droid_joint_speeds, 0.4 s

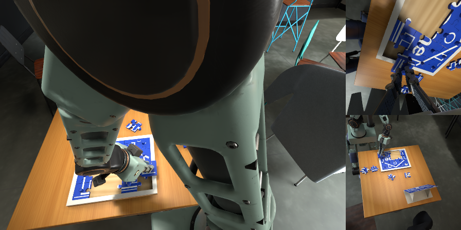R joints -62 15 -4 140 -38 38 -39, 265 174 85, 28 -31 -91, 76 65 2, 11. Torso joints 280. Base. Camera -4 123 663, 65 -10 -76, -16 -99 0

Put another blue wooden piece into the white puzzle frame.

[-0.19, 0.09, 0.13, -0.02, 0.04, 0.03, 0.27, 1.00, 0.000, 0.000, 0.000, 0.000]
